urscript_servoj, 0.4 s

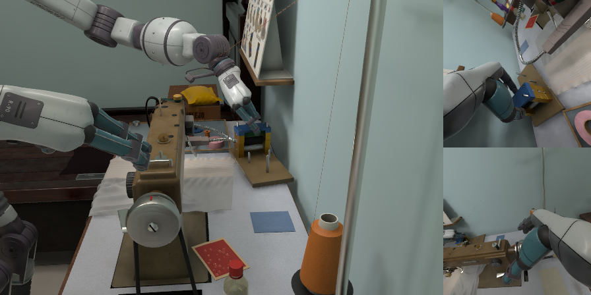R joints 11 31 32 112 71 -84 21, 552 -452 305, 12 70 -71, 98 -18 0, 119, tips 21 -14 152, 30 130 154, 6 130 155. L joints 55 37 -57 83 61 -42 -49, 802 142 104, 46 12 -88, -29 96 -2, 27, tips 21 -24 153, 22 -87 155, 9 -56 79. Torso joints 556. Base. Camera 750 -984 547, -3 91 -41, 100 3 -2
servoj([0.1924, 0.5494, 0.5583, 1.9515, 1.2427, -1.4705, 0.3695]) # right
rq_move(0) # right
set_thumb([0.021, -0.014, 0.152]) # right
set_index([0.030, 0.130, 0.154]) # right
set_middle([0.006, 0.130, 0.155]) # right
servoj([0.9641, 0.6388, -0.9943, 1.4523, 1.0674, -0.7380, -0.8469]) # left
rq_move(196) # left
set_thumb([0.021, -0.024, 0.153]) # left
set_index([0.022, -0.087, 0.155]) # left
set_middle([0.009, -0.056, 0.079]) # left
set_torso([0.556])
set_base([0.000, 0.000, 0.0000])

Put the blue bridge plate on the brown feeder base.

set_thumb([0.021, -0.013, 0.152]) # right
servoj([0.9641, 0.6387, -0.9942, 1.4518, 1.0679, -0.7372, -0.8480]) # left
rq_move(182) # left
set_thumb([0.021, -0.018, 0.153]) # left
set_index([0.022, -0.094, 0.155]) # left
set_middle([0.009, -0.055, 0.081]) # left
set_base([0.000, 0.000, 0.0003])
